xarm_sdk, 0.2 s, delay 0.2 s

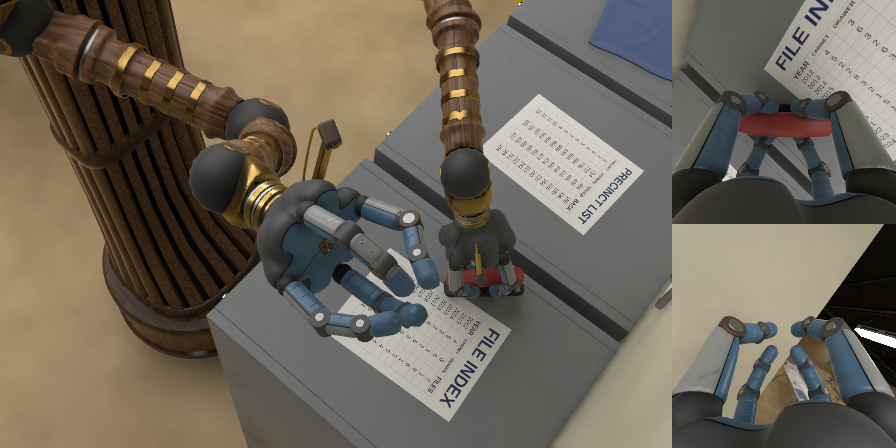R 949 -333 687, 94 -6 34, -2 -99 -12, 35, tips 0 -27 179, 27 0 179, 0 27 179, -27 0 179. L 935 39 59, 37 -1 -93, -9 -100 -2, 36, tips 0 26 176, 26 2 175, -4 -30 176, -27 -4 176. Camera 1063 -601 1362, -28 37 -89, 76 65 4
right.set_servo_cartesian([949.4, -333.2, 687.4, -19.7, -68.5, -162.6])
right.set_gripper_position(150)
right.move_thumb(0.0, -26.9, 178.7)
right.move_index(27.2, 0.1, 178.6)
right.move_middle(-0.1, 27.2, 178.6)
right.move_ring(-27.0, 0.1, 178.6)
left.set_servo_cartesian([935.2, 39.3, 59.2, -178.5, -21.7, -5.9])
left.set_gripper_position(158)
left.move_thumb(0.0, 26.3, 176.5)
left.move_index(26.0, 2.4, 175.0)
left.move_middle(-4.1, -29.6, 175.9)
left.move_ring(-27.4, -3.7, 176.4)

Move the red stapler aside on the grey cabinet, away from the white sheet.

right.set_servo_cartesian([948.3, -333.0, 687.9, -19.7, -68.5, -162.6])
right.set_gripper_position(151)
right.move_index(27.4, 0.1, 178.7)
right.move_middle(0.0, 27.5, 178.7)
right.move_ring(-27.1, 0.1, 178.7)
left.set_servo_cartesian([951.0, 51.2, 78.5, -178.4, -21.5, -20.4])
left.set_gripper_position(92)
left.move_thumb(-1.5, 11.3, 168.4)
left.move_index(12.0, -10.7, 168.0)
left.move_middle(5.9, -12.6, 166.9)
left.move_ring(-4.0, 14.3, 162.2)
